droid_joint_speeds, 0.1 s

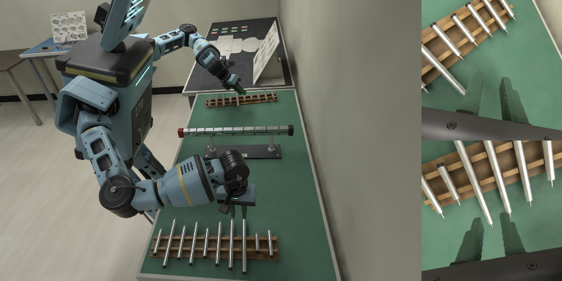R joints 73 56 -51 84 71 -97 -65, 514 -427 92, 0 2 -100, -100 7 0, 24. L joints 106 64 -108 123 41 -69 -60, 498 326 108, 58 15 -80, 62 -71 32, 24. Torso joints 479. Base. Camera 581 -953 808, -17 77 -61, 98 12 -12

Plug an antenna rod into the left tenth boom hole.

[0.00, -0.03, -0.03, -0.02, -0.08, 0.09, -0.17, 0.78, -0.12, -0.05, 0.21, -0.48, 1.07, -0.19, 0.48, 0.78, 0.000, 0.000, 0.000, 0.00]
